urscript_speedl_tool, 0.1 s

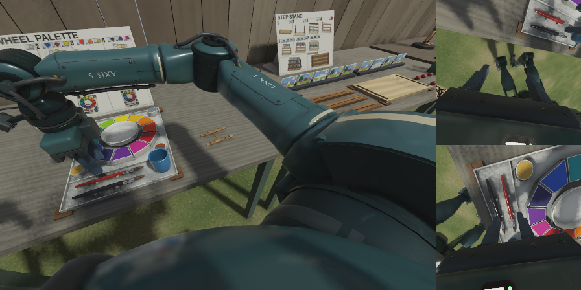R -294 307 241, 0 100 0, -39 0 92, 36. L -392 255 48, 27 96 11, 88 -29 37, 80. Base. Head -39 46. Camera 388, 0 72 70, 100 0 0

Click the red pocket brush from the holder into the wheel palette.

speedl(in_tool([-0.127, -0.046, -0.133, 0.00, 0.00, -0.45]), a=5) # right
rq_move(78) # right
speedl(in_tool([0.000, 0.000, 0.000, 0.00, 0.00, 0.00]), a=5) # left
rq_move(69) # left
set_base([0.000, 0.000, 0.00])
set_head([0.00, 0.00])
